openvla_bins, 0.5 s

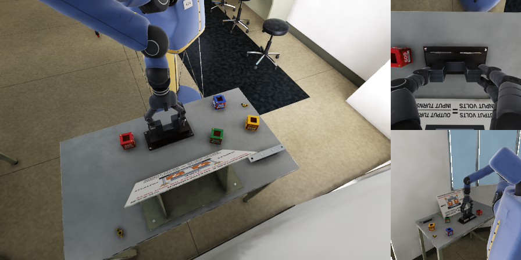R -129 -43 813, -2 55 83, 94 -28 21, 103, tips 0 -65 177, 15 60 178, -15 61 178. Base. Camera 783, 3 -54 -84

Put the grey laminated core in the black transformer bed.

128 133 137 128 128 128 147 128 128 128 128 128 128 128 128 128 128 128 128
